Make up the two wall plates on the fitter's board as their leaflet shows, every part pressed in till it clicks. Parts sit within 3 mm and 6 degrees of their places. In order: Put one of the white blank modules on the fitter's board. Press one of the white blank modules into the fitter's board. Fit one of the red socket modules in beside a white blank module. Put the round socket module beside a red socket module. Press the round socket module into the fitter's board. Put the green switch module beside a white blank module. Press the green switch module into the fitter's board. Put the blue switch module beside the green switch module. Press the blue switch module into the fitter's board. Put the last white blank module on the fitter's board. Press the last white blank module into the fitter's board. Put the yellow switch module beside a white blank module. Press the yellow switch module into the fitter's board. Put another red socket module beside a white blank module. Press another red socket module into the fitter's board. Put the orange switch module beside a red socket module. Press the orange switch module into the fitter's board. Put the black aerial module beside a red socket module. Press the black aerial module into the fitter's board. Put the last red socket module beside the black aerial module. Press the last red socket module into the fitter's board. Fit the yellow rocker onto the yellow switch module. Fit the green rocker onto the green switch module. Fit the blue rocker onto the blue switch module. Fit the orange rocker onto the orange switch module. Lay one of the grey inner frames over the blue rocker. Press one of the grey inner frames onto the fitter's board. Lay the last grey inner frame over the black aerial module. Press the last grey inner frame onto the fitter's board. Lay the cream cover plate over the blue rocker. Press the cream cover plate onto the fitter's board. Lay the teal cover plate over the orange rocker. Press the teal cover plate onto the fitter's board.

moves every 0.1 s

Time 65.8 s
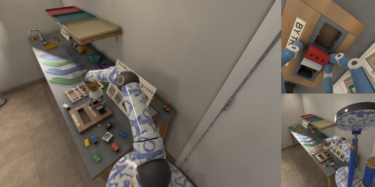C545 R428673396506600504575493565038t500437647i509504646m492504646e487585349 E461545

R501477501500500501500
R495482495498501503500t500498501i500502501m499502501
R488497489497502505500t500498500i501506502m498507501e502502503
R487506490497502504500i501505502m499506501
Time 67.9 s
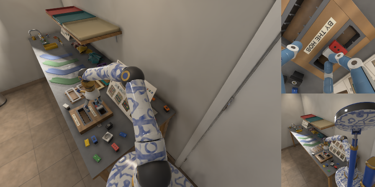C545 R426666385500600500560500580040t500436647i509504646m491506647e492578347 E461545

R508493482499481500500e514492499
R508494482499482500500e514491498
R508496482500482500500e512492498
R507497482500482499500
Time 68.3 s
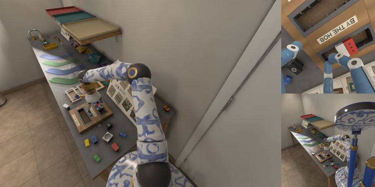C545 R429664377500600500535500594040t500436647i509504646m491505647e499574346 E461545

R508498482499481499500
R508498482499481500500
R508498482499482500500
R507499482499482500500
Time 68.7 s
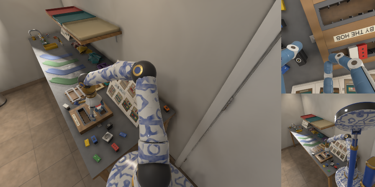C545 R433663369500600500507500600040t500436647i509504646m491505647e503570344 E461545

R507500482499481499500e511498500
R507501482500482499500e510499500
R508502482500482500500
R508502482499481500500
